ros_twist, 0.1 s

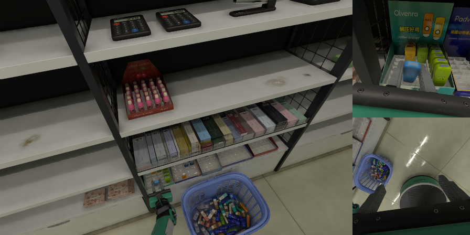R 613 29 849, 0 0 -100, 0 -100 0, 110. L 326 823 343, 66 72 -19, 71 -69 -14, 30. Camera 29 471 1234, 61 39 -69, 48 -88 -7

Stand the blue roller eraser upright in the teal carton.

right_twist: {linear: {x: 0.000, y: 0.000, z: 0.000}, angular: {x: 0.00, y: 0.00, z: 0.00}}
right_gripper: {position: 0.110}
left_twist: {linear: {x: 0.009, y: -0.004, z: -0.022}, angular: {x: -0.18, y: 0.03, z: 0.00}}
left_gripper: {position: 0.024}
